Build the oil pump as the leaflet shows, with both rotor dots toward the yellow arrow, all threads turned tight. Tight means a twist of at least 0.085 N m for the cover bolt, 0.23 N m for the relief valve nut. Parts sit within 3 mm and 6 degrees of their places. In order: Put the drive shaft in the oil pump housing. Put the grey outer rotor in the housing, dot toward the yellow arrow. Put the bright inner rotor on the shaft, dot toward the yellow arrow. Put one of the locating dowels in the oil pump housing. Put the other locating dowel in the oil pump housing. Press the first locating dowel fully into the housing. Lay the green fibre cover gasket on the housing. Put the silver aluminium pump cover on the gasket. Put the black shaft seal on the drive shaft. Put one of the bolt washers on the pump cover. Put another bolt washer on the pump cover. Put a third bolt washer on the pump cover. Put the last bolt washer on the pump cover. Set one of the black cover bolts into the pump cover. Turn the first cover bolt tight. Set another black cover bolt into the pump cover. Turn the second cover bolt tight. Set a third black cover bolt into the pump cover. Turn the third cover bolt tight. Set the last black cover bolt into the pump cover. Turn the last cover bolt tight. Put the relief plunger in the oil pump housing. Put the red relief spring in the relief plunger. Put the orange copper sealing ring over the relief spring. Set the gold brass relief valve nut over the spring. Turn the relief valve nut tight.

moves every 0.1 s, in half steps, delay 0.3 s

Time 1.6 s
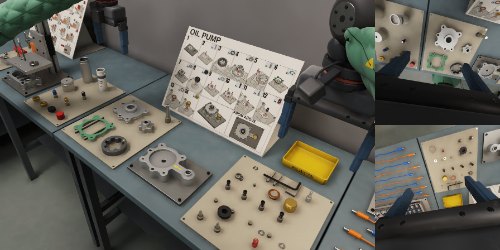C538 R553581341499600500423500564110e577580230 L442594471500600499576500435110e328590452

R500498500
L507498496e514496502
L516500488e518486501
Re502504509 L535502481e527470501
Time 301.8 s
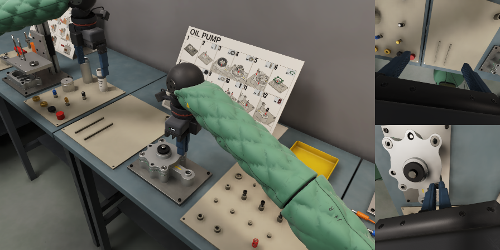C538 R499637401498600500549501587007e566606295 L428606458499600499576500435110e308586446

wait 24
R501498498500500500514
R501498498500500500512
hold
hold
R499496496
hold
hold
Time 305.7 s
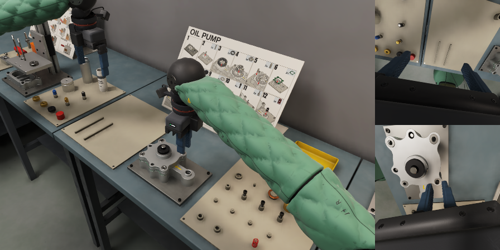C538 R501631399500600501552499586019e568597292 L428606458499600499576500435110e308584446

R569506449500508500500
R566506451500506500500
R566506451500506500500
R569506447500508500500
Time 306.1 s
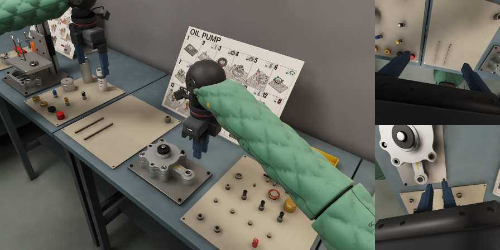C538 R514632390500600501557499582019e573598279 L429606458499600499576500435110e308586446

R569504447500508500500
R566506451500508500500e510504438
R563512454500506500505e508504442 Le510504503
R545528465500504500500
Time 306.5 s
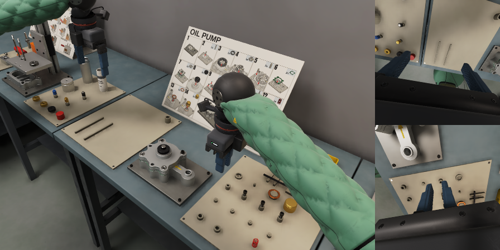C538 R529633380500600501561499579019e576600264 L428606458499600499576500435110e308586446

R528546477
R513534491500500500497
R504526493
R499510498
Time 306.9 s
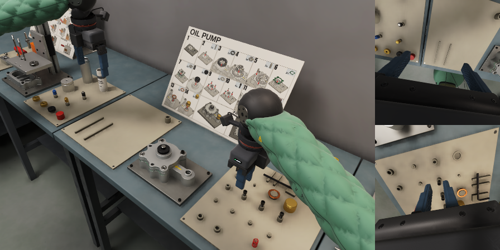C538 R538639373500600501563499577024e578602253 L428606458499600499576500435110e308586446

hold
R501498498
hold
hold
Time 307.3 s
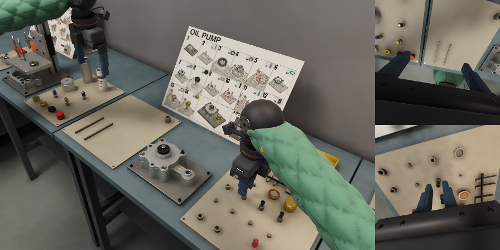C538 R539643372500600501563499578021e578604252 L428606458499600499576500435110e308586446

hold
R501498498
R501500498498500499500
R501502496
R501504498
R501504498
R501504498
hold
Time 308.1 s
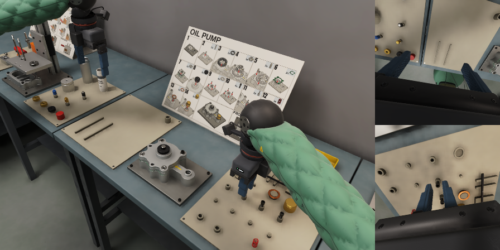C538 R539644372500600500563500577021e578604252 L428606458499600499576500435110e308586446

R501502496
hold
hold
R499496498500502500497
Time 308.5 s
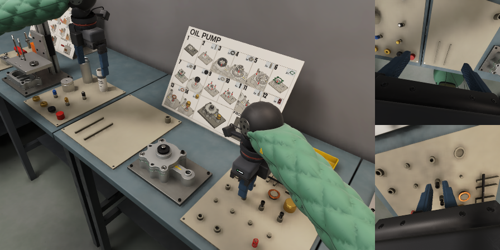C538 R540645372500600500563500578021e578604252 L428606458499600499576500435110e308586446

R499498498500502500497
R499498498500500500500
R501498498500498500497
hold
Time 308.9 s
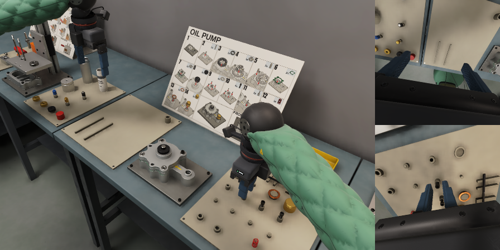C538 R540645372500600500564500577021e578604252 L428606458499600499576500435110e308586446

R501496498500500500497
hold
R499498498500500500497
hold
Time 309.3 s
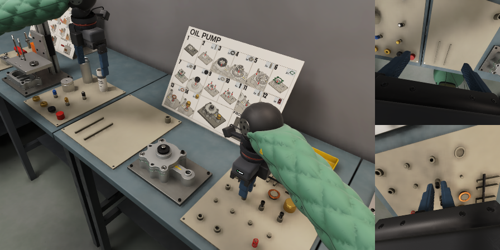C538 R540645372500600500563500577013e578604252 L428606458499600499576500435110e308586446

R501498498502500501497
R501498498
hold
hold
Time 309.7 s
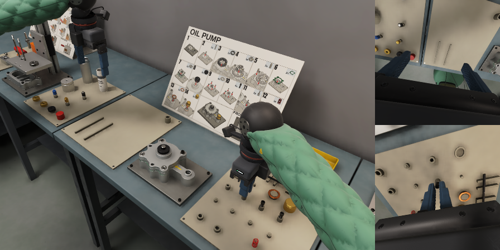C538 R540645372500600500563500577009e578604252 L428606458499600499576500435110e308586446

hold
R501496498
R501492498
R501488498
R499484498
R499484498
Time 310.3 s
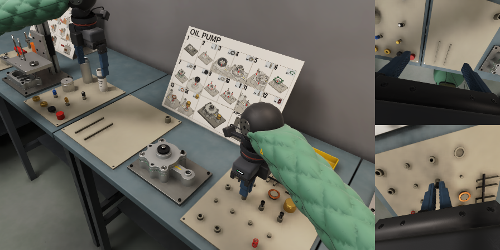C538 R540644372500600500563500577009e578604252 L428606458499600499576500435110e308586446

R498484499
R501486498
R501488498
hold
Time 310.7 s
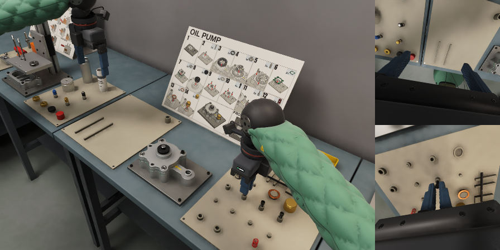C538 R540642372500600500563500577009e578603252 L428606458499600499576500435110e308586446

hold
hold
R499488498
R498476499
R498456499
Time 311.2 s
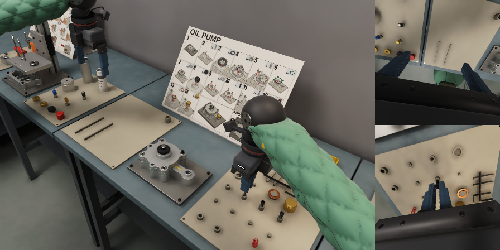C538 R540641372500600500563500577009e578603252 L428606458499600499576500435110e308586446

R494440500
R481430507
R465432513
R446450522e493476554
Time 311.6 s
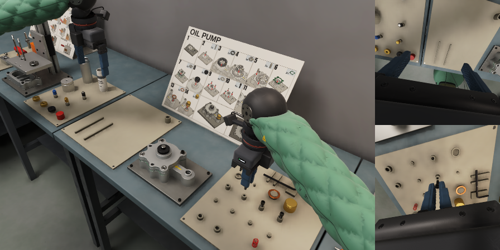C538 R539633373500600501563500577009e578600254 L428606458499600499576500435110e308586446

R428474527
R419490529
R417496528
R419496529
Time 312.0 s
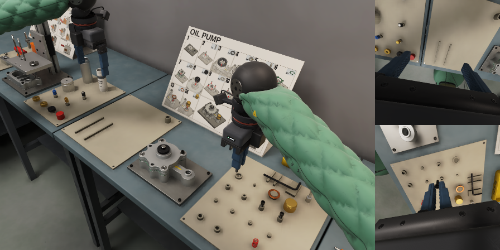C538 R529623377500600500563500577009e577594263 L428606458499600499576500435110e308585446

R417496528e481492574 Le510502503
R417496528e477466571
R416496530500500500500e476458568
R416496530e473474573
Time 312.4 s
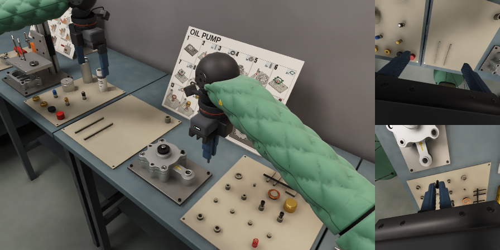C538 R511623384500600500563500577009e573593276 L428607458499600499576500435110e308585446

R416498530
R416496530
R419496529
R416496530
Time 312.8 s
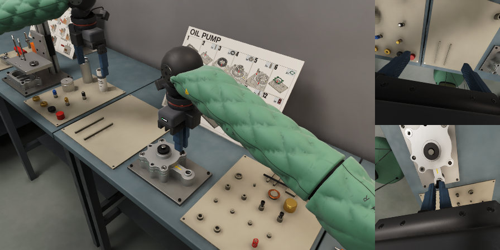C538 R494623391500600500563500577009e568586290 L428606458499600499576500435110e308585446

R419500529
R438518521
R464536510
R487538502
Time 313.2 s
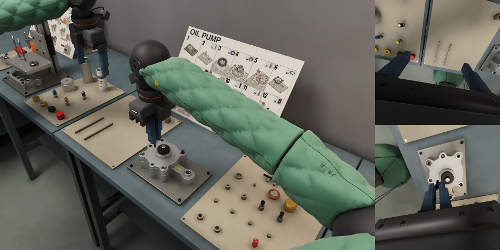C538 R477623397500600500563500577009e561585305 L428606458499600499576500435110e308585446

R496526499
R501510498
R499502498
hold
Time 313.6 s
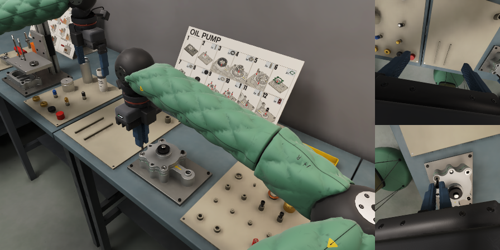C538 R472630399500600500563500577009e559589309 L429606458499600499576500435110e309585446

hold
hold
hold
R501498496
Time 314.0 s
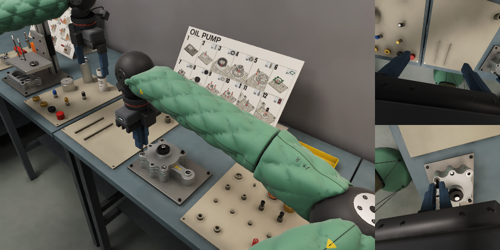C538 R472630399500600500563500577009e559590309 L428606458499600499576500435110e308585446

R499500496
R499502496
R499504496
R501506496
R501506498
R499506498
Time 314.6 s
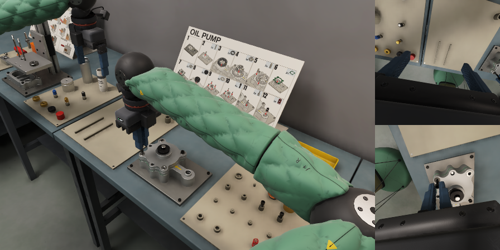C538 R472631399500600500563500577009e560590309 L428606458499600499576500435110e308585446

R499506498
R499506498
R501506498
R501506498
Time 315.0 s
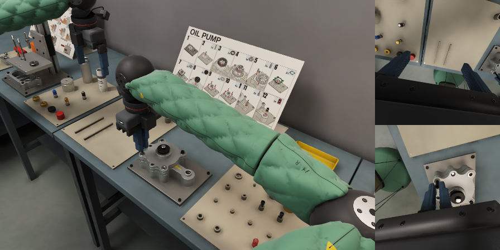C538 R472633399500600500563500577009e560591309 L428606458499600499576500435110e308585446

R501506496
R499506498
R499506498
R499506498
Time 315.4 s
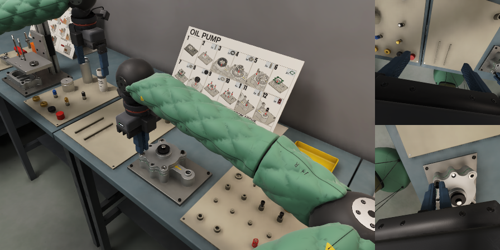C538 R472635399500600500563500577009e560592309 L428606458499600499576500435110e308585446

R501506498502500501500
R501498498500500500500
R501498498500500500500
hold
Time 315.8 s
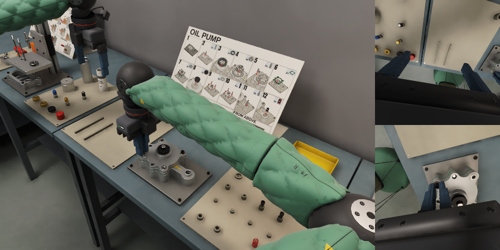C538 R472636399500600500563500577009e560593309 L428606458499600499576500435110e308585446

hold
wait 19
R499498498502506501500
R499498498502518501500
R499498498500528500500
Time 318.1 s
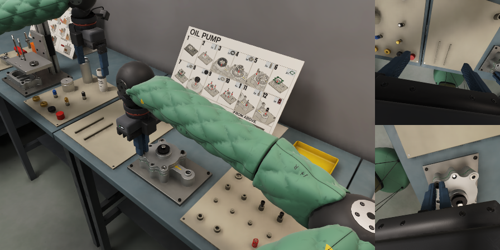C538 R472636399500600500563500577009e560593309 L428606458499600499576500435110e308585446

R501498498500532500500
R501498498500532500500
R501498498500532500500
R501498498500532500500
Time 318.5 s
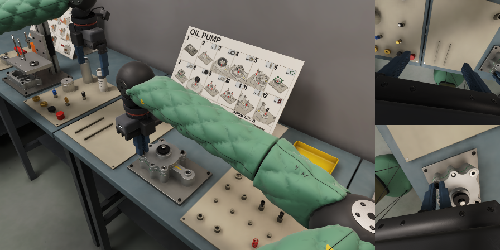C538 R472636399500600500576500565009e560593309 L428606458499600499576500435110e308585446

R501498498500534500500
R501498498502532501500
R501498498502532501500
R501498498500532500500
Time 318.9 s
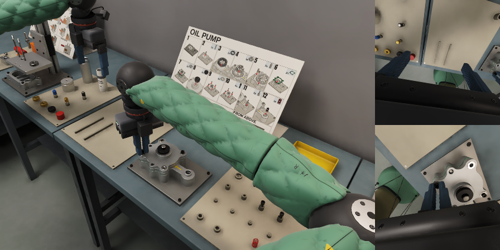C538 R472636399500600500589500546009e560593309 L428606458499600499576500435110e308585446

R501498498500532500500
R501498498500532500500
R501498498500534500500
R501498498500532500500
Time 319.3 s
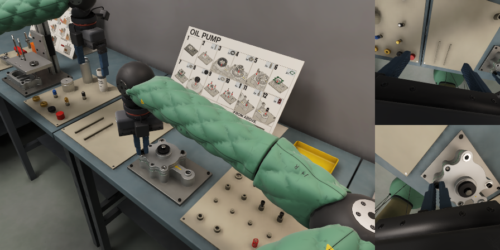C538 R472636398500600500597500525009e560592308 L428606458499600499576500435110e308585446

R501498498500532500500
R501498498500532500500
R501498498500532500500
R501498498502526501500
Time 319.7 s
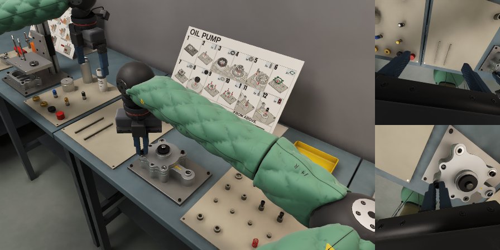C538 R473636398500600500600500502009e560592308 L428606458499600499576500435110e308585446

hold
hold
R501498498500500500500
hold
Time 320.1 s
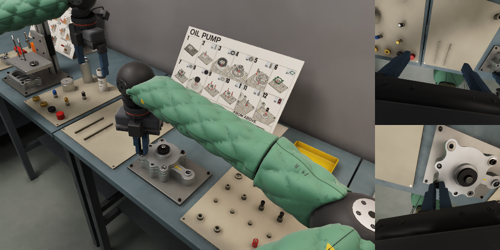C538 R473636398500600500599500484009e560592308 L428606458499600499576500435110e308585446

R501498498501514498500
R501498498501540498500
R501498498500562500500
R501498498500572500500
R501498498500574500500
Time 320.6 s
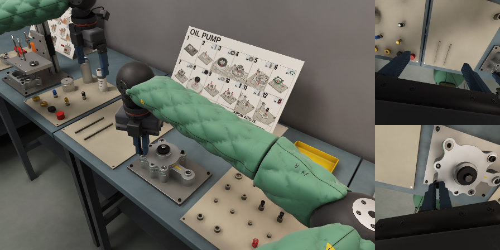C538 R473636398501600500596499472009e560592308 L428606458499600499576500435110e308585446

R501498498500574500500
R501498498500574500500
R501498498501574498500
R501498498501572498500
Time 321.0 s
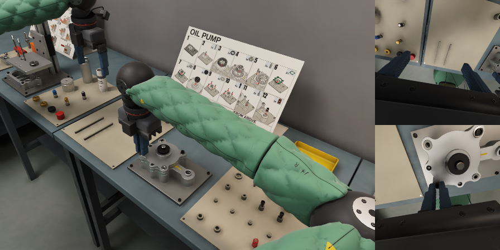C538 R473636397500600500569500428009e560591308 L428606458499600499576500435110e308585446

R501498498500574500500
R501498498500574500500
R502498499500572500500
R502498499501560498500
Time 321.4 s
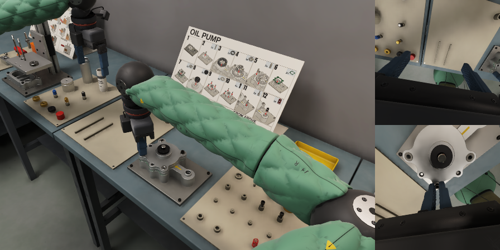C538 R472636397500600499523499403009e560590308 L428606458499600499576500435110e308585446

R501498498501534498500
hold
hold
R501498498500500500507
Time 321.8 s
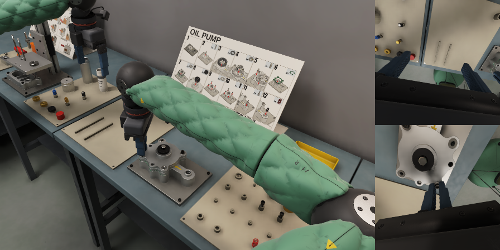C538 R472636397501600499484499401009e560590308 L428606458499600499576500435110e308585446

hold
hold
hold
hold
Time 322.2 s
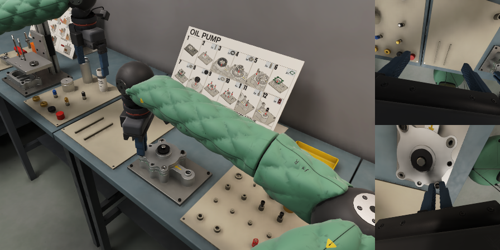C538 R472637397500600499483499401016e560590308 L428606458499600499576500435110e308585446

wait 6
R499496496500488500500
R499496496500464500500
R501498498500444500500
R501498498500436500500
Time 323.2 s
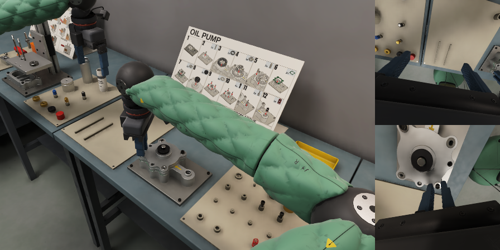C538 R472637397501600499486499401016e560590308 L428606458499600499576500435110e308585446

R501498498502436501500
R501498496502436501500
R501498496500436500500
R499496498500436500500
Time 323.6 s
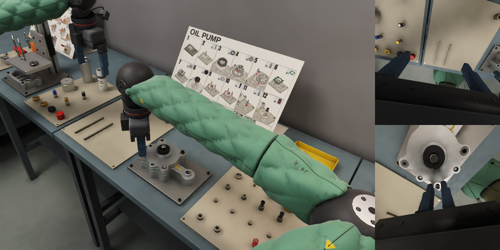C538 R472636397501600500528500404016e560591309 L428606458499600499576500435110e308585446

R499496498500436500500
R499498498500436500500
R501498498500434500500
R501498498500436500500
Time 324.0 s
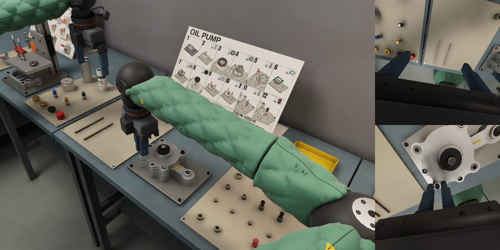C538 R473636397501600500568500427016e560592309 L428606458499600499576500435110e308585446

R501496498500434500500
R499496498502434501500
R501496498502436501500
R501498498500436500500
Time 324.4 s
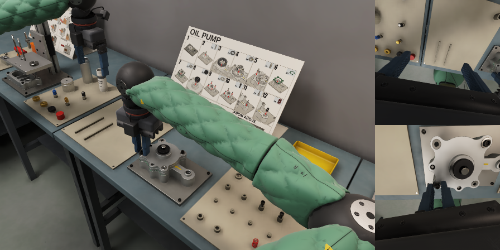C538 R473637398501600500594499465016e560593309 L428606458499600499576500435110e308585446

R501498498500434500500
R499498498500434500500
R501498496500436500500
R501498496500438500500
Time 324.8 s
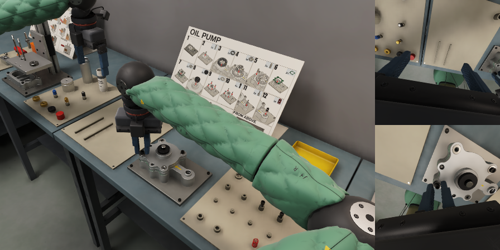C538 R473636399500600501599500511016e560595309 L428606458499600499576500435110e308585446

R501496498502434501500
R499496498502436501500
R499496498500436500500
R501498496500434500500
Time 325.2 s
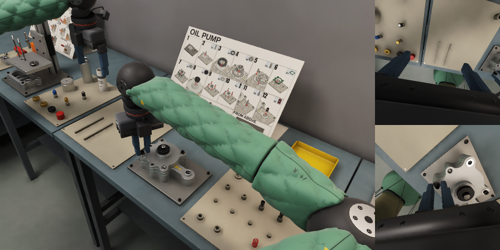C538 R472637399500600501584500554016e560596309 L428606458499600499576500435110e308585446

R501498498500436500500
R501498498500436500500
R499496498500436500500
R499496498500446500500
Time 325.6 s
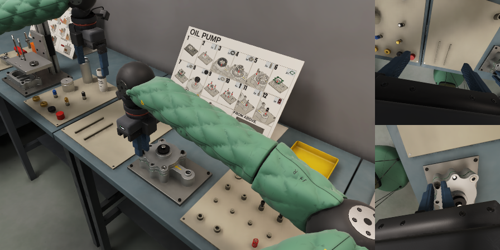C538 R472637399499600501550500586016e560597309 L428606458499600499576500435110e308585446

R499496498500472500500
hold
R501498496
hold
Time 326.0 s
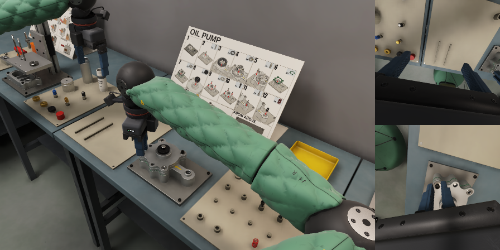C538 R471636399499600500517500599016e559597309 L428606458499600499576500435110e308585446

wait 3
R501496498502500501497
R501496498502500501497
hold
R499498498500500500497
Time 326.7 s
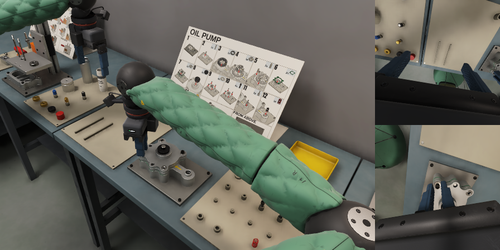C538 R471637399499600500517500599016e560597309 L428606458499600499576500435110e308585446

hold
R501498498500500500497
hold
hold
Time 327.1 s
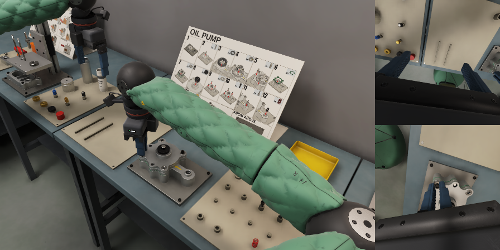C538 R471636399499600501517499599010e560597309 L428606458499600499576500435110e308585446

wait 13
R499498496
hold
hold
R501498498500514500500
R501498498500546500500
R501498498500572500500
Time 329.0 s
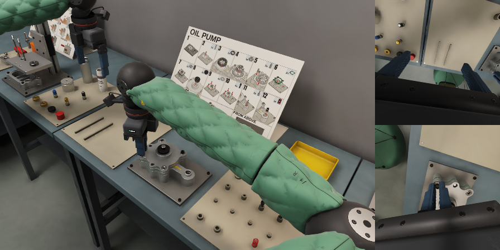C538 R471636399499600501517499599009e560597309 L428607458499600499576500435110e308585446

R501498498501582498500
R501498498500584500500
R501496498500584500500
R499496498500586500500
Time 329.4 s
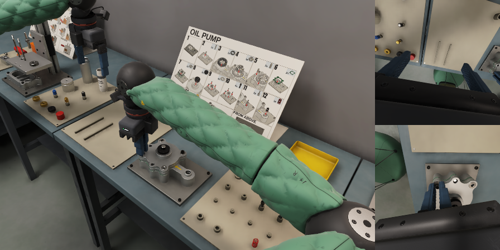C538 R472636399500600501557499582009e560597309 L428606458499600499576500435110e308585446

R501496498501584498500
R501496498500582500500
R499496498500582500500
R499496498500584500500
